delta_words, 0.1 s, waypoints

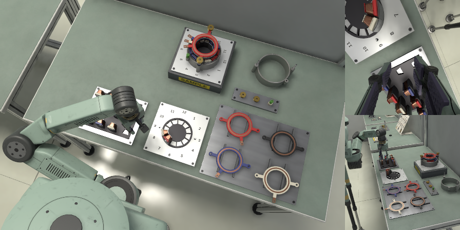R -144 1062 316, 1 100 0, -74 1 -67, 42. Base. Camera 1193, 0 95 31, 100 0 0

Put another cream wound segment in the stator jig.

R left 96 down 14 away 13 ccw 27 tipleft 1 B500500500
